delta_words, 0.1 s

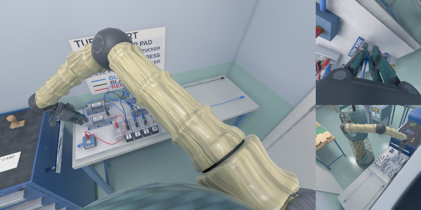R -436 685 526, 35 90 27, -61 0 79, 14. Base. Head -18 47. Camera 764, 0 73 68, 100 0 0

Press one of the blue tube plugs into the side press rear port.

R down 7 away 1 tipnear 1 tipleft 1 close 14 B500500500
